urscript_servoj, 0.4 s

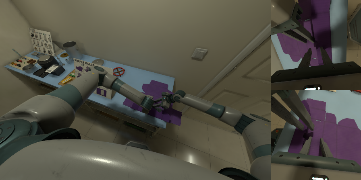R joints 49 39 -83 99 71 -45 -28, 531 -71 19, 8 55 -83, 99 -14 0, 38. L joints 65 15 -110 113 32 -80 12, 490 -21 49, 41 -7 -91, -90 15 -42, 39. Torso joints 869. Base. Head 12 54. Camera 121 14 765, 58 12 -81, 21 -98 0
servoj([0.8503, 0.6853, -1.4556, 1.7268, 1.2311, -0.7780, -0.4901]) # right
rq_move(179) # right
servoj([1.1431, 0.2536, -1.9280, 1.9652, 0.5619, -1.4043, 0.2015]) # left
rq_move(178) # left
set_torso([0.869])
set_base([0.000, 0.000, 0.0000])
set_head([0.2089, 0.9413])

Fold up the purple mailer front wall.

servoj([0.8411, 0.6786, -1.4638, 1.7174, 1.2187, -0.7784, -0.4877]) # right
rq_move(176) # right
servoj([1.1723, 0.2579, -1.9035, 2.1713, 0.5840, -1.5814, 0.3000]) # left
rq_move(175) # left
set_head([0.2063, 0.9401])
